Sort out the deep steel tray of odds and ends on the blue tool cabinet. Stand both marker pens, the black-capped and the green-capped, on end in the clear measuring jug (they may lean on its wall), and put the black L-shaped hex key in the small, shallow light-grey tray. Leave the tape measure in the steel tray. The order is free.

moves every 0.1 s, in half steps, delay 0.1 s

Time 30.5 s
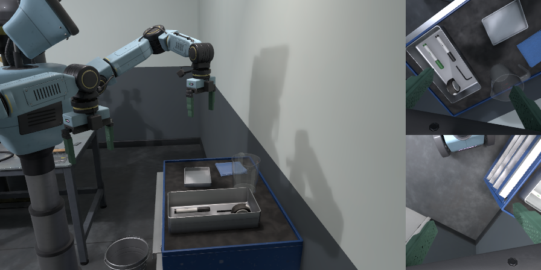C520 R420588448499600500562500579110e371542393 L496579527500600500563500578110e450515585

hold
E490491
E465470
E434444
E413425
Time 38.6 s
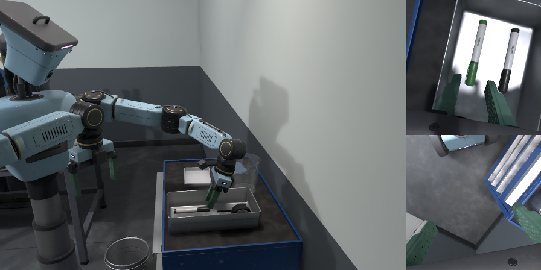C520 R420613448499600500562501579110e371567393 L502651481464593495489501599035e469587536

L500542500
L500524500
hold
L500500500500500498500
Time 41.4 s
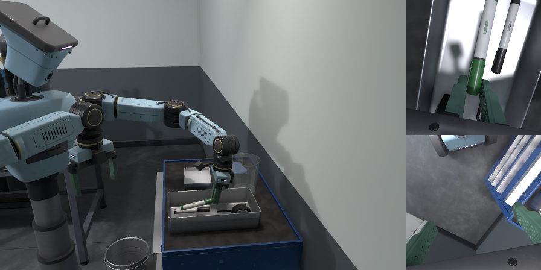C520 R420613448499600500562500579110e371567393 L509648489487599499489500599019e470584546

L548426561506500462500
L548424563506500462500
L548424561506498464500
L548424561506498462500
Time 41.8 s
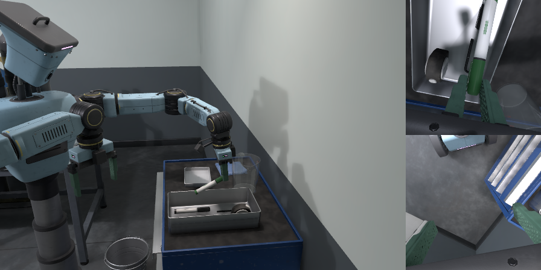C520 R420613448499600500562500579110e371567393 L519632502515599503488499599019e469576561

L548426559506498462500
L548426561504498462500
L548428561504498462500e481484550
L548432563506498462500e479484548
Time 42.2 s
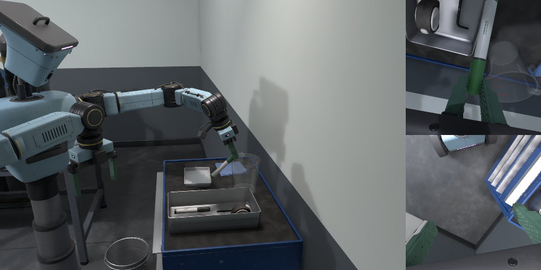C520 R420613448499600500562500579110e371567393 L529616515542591506486499599019e466572572

L548438563506498462500
L549444565506498462500
L549450565506498462500
L548462563506498462500
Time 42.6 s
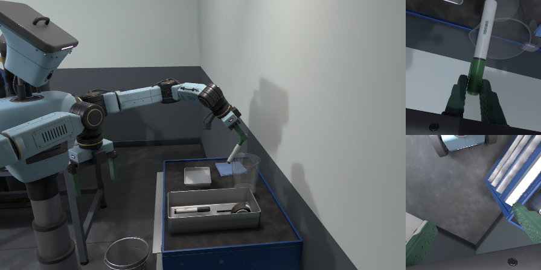C520 R420613448499600500562500579110e371567393 L540602529565575510485499599019e461570582

L544476559506500466500
L537490552503500470500
L531502546502498476500
L523508533502498484500
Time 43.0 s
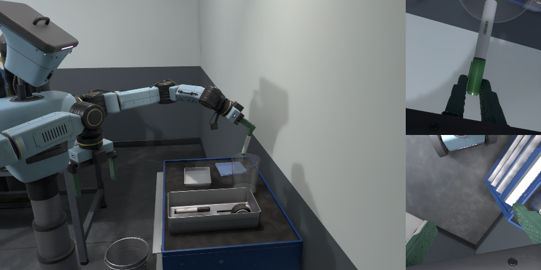C520 R420613448499600500562500579110e371567393 L549598541581557513484500599019e457573590

L510506515501500492500
L502502504
hold
hold
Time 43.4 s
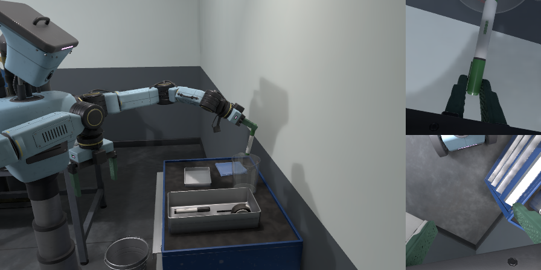C520 R420613448499600500562500579110e371567393 L551599544584553513484500599019e455574593

L500524500
L502552500
L502570500
L500576500
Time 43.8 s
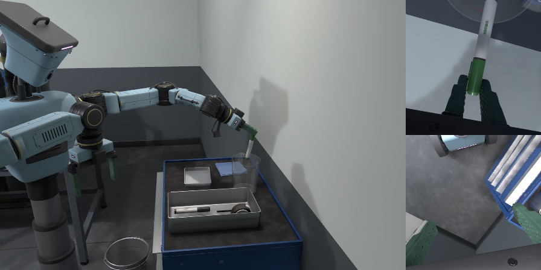C520 R420613448499600500562500579110e371567393 L551606544584553513484500599019e455575593

L498578500
L500578500e507510493
L500576500502500500500e509508487
L500570500e510512485
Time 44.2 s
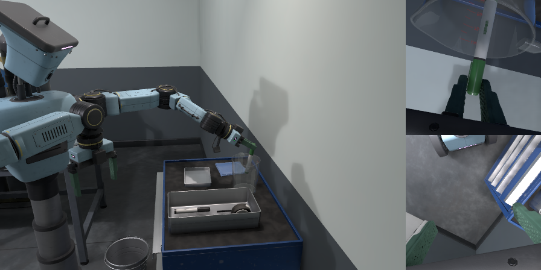C520 R420613448499600500562500579110e371567393 L551623544584553513484500599019e456578592

L500562500e507512489
L500550500
L500536500
L500526502
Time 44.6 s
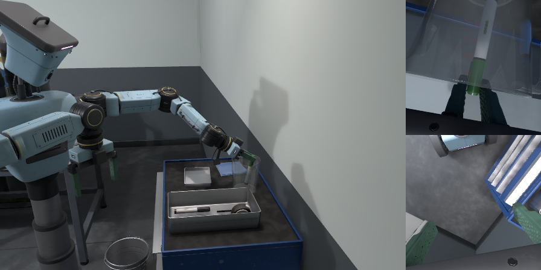C520 R420613448499600500562501579110e371567393 L551635544583553514484499599019e458580589

L498514500
hold
L500500500
hold
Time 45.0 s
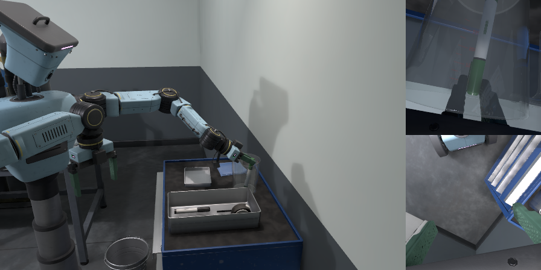C520 R420613448499600500562501579110e371567393 L551638544583553514484500599019e458581588

L500500500500500498515
L500500498500500498507
hold
L500500500
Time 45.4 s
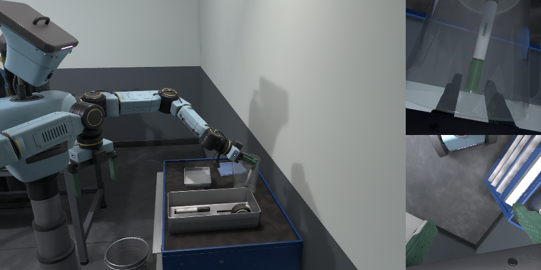C520 R420613448499600500562501579110e371567393 L551638544584553514484500599027e458581588

hold
hold
L498472500499500506500
L495446493497500514500
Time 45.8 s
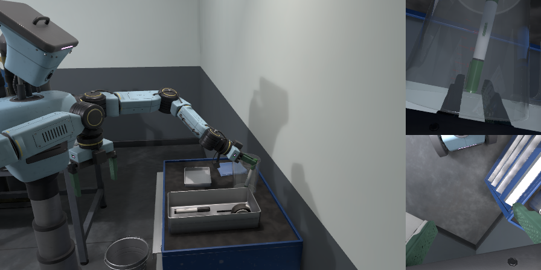C520 R420613448499600500562501579110e371567393 L551638544584553514484499599026e458581588

L485436472496502522500
L471444451497502530500
L459466427496502536500
Re500500500 L453490413494502538500e527480453
